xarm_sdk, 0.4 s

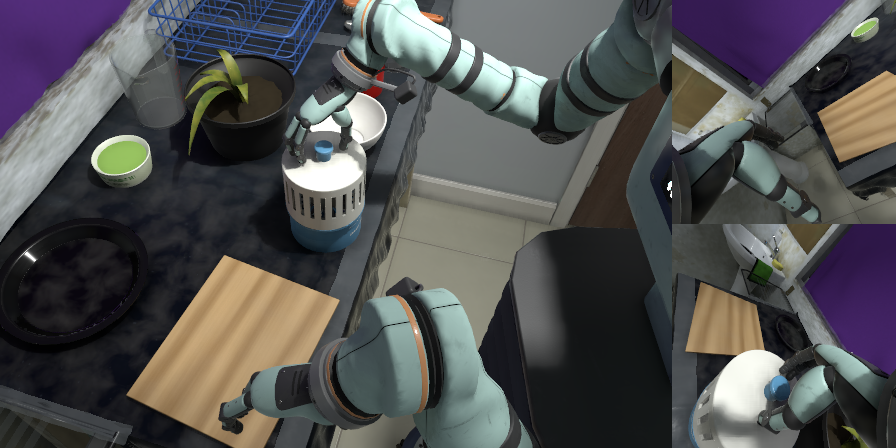R 396 -334 177, -1 2 -100, 93 38 0, 52, tips 12 7 104, 18 72 106, 4 72 105. L 395 88 242, 0 0 -100, -100 0 0, 81, tips 13 10 103, 18 -89 104, 3 -89 105. Base. Camera 341 273 768, 4 -62 -78, -100 -5 0
right.set_servo_cartesian([395.7, -334.3, 176.9, -179.9, -1.2, 112.2])
right.set_gripper_position(552)
right.move_thumb(12.2, 7.0, 104.0)
right.move_index(17.8, 71.8, 105.7)
right.move_middle(3.6, 72.0, 105.5)
left.set_servo_cartesian([394.9, 88.5, 241.9, 179.8, 0.1, -90.0])
left.set_gripper_position(850)
left.move_thumb(12.8, 10.3, 103.3)
left.move_index(17.8, -89.0, 104.3)
left.move_middle(3.4, -89.5, 105.3)
base.move(0.0, 0.0, 0.0)

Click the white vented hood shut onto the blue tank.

right.set_servo_cartesian([393.9, -338.4, 208.8, -179.9, -1.2, 112.2])
right.set_gripper_position(850)
right.move_thumb(13.2, -10.4, 102.8)
right.move_index(17.8, 86.0, 104.8)
right.move_middle(3.5, 89.6, 104.6)
left.set_servo_cartesian([394.9, 88.6, 241.7, 179.8, 0.1, -90.0])
